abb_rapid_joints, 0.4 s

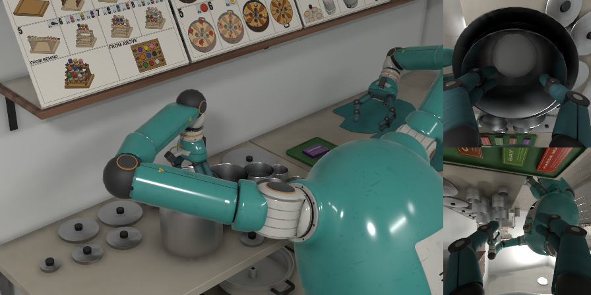R joints 45 121 -45 84 -10 100 -35, 343 -442 187, -21 79 -58, -97 -26 -1, 62, tips 0 -40 145, 12 39 147, -12 39 147. L joints 114 73 -63 119 -74 97 74, 435 174 161, 0 0 -100, 100 -1 0, 71, tips 0 46 145, 12 -41 142, -12 -41 142. Torso joints 366. Base. Camera -751 1185 1110, 64 -60 -47, -68 -73 1
T_ROB_R: MoveAbsJ [44.6,121.3,-44.5,84.1,-10.3,100.4,-35.2], vmax, fine, tool0;
T_ROB_R: g_MoveTo 62.4;
T_ROB_R: Set_thumb [0.0,-40.1,145.1];
T_ROB_R: Set_index [11.5,39.4,146.8];
T_ROB_R: Set_middle [-11.5,39.5,146.5];
T_ROB_L: MoveAbsJ [114.1,73.5,-62.9,119.4,-74.4,97.4,73.6], vmax, fine, tool0;
T_ROB_L: g_MoveTo 70.7;
T_ROB_L: Set_thumb [0.0,46.4,144.9];
T_ROB_L: Set_index [11.5,-41.3,142.1];
T_ROB_L: Set_middle [-11.5,-41.4,142.3];
Set_torso [366.4];
Set_base [0.0,0.0,0.0];

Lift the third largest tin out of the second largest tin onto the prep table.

T_ROB_R: MoveAbsJ [44.6,121.3,-44.6,84.1,-10.3,100.4,-35.3], vmax, fine, tool0;
T_ROB_R: g_MoveTo 62.2;
T_ROB_R: Set_thumb [0.0,-40.6,145.5];
T_ROB_R: Set_middle [-11.5,39.9,146.5];
T_ROB_L: MoveAbsJ [115.4,73.4,-62.1,118.5,-73.0,98.8,73.5], vmax, fine, tool0;
T_ROB_L: g_MoveTo 103.5;
T_ROB_L: Set_thumb [0.0,65.2,141.6];
T_ROB_L: Set_index [11.5,-55.7,140.5];
T_ROB_L: Set_middle [-11.5,-55.5,140.7];
